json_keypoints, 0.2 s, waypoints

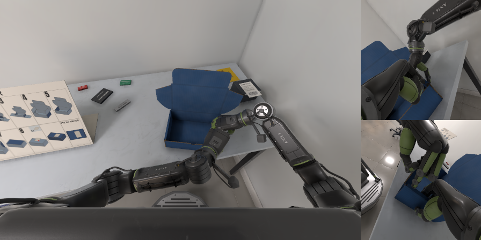R 404 -178 840, 1 12 -99, 8 99 12, 15, tips 14 27 123, 21 57 125, 4 57 125, -12 56 121, -28 76 109. L 349 -171 892, 40 -28 -87, -71 50 -49, 0, tips 21 -44 80, 17 -49 125, 6 -44 75, -10 -40 67, -22 -39 60. Base. Head 0 55. Camera 91 -1 1419, 57 0 -82, 0 -100 0
{"right": {"points": [402.3, -192.6, 959.0, 402.1, -195.7, 837.8, 405.1, -160.9, 842.0], "thumb": [13.8, 26.7, 122.6], "index": [20.9, 57.1, 125.3], "middle": [4.4, 56.7, 125.4], "ring": [-11.8, 56.4, 120.6], "little": [-27.7, 75.6, 109.0]}, "left": {"points": [300.8, -137.3, 996.7, 341.9, -166.5, 887.3, 356.1, -176.5, 897.2], "thumb": [20.8, -44.1, 80.2], "index": [16.9, -49.2, 125.0], "middle": [6.1, -43.8, 74.6], "ring": [-9.7, -40.1, 66.5], "little": [-22.0, -38.9, 59.8]}, "base": [0.0, 0.0, 0.000], "head": [0.000, 0.961]}

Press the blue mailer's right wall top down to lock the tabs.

{"right": {"points": [402.7, -192.6, 958.9, 402.3, -195.2, 837.7, 405.1, -161.3, 841.9], "thumb": [13.7, 27.7, 122.4], "index": [20.9, 57.2, 125.3], "middle": [4.4, 56.9, 125.5], "ring": [-11.9, 56.7, 120.3], "little": [-27.6, 75.6, 109.0]}, "left": {"points": [303.1, -137.8, 981.8, 342.5, -164.8, 871.3, 356.9, -175.0, 880.7], "thumb": [21.5, -43.9, 80.5], "index": [18.0, -43.8, 122.8], "middle": [6.1, -43.8, 74.5], "ring": [-9.6, -39.9, 66.9]}}
